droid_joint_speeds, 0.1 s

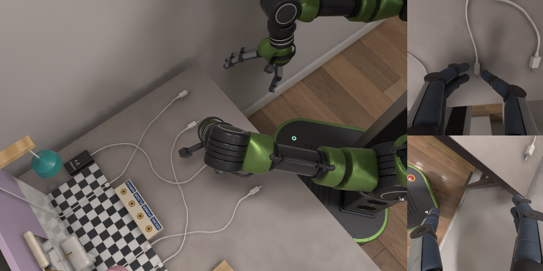R joints -23 -15 118 19 -110 30, 375 -61 797, 43 18 -88, 90 -14 41, 126, tips 0 -75 146, 12 74 147, -12 74 147. L joints 7 -9 116 34 -90 122, 422 200 819, -6 1 -100, 54 -84 -4, 19, tips 0 18 145, 12 -18 147, -12 -17 147. Torso joints 615. Camera 379 499 1684, 9 -37 -92, -98 -20 -2

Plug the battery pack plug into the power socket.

[0.00, 0.00, 0.00, 0.00, 0.00, 0.00, 0.00, 0.000, 0.000, 0.000, 0.000, 0.000, 0.000, 0.000, 0.000, 0.000, 0.00, 0.01, -0.08, 0.00, 0.06, -0.04, 0.85, 0.000, 0.000, 0.000, 0.000, 0.000, 0.000, 0.000, 0.000, 0.000, 0.000]
